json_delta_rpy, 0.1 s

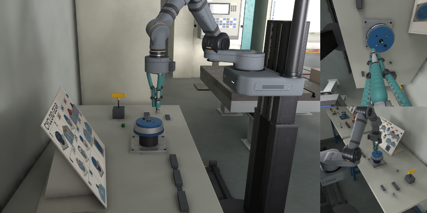R 487 150 172, 0 0 -100, 73 69 0, 9. Base. Camera 558 1329 532, -7 -95 -30, -100 7 2

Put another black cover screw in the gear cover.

{"arm": {"position": {"x": -0.5, "y": 2.1, "z": -0.6}, "rotation": {"roll": 0.2, "pitch": 0.4, "yaw": 0.8}, "grip": 0.05}}
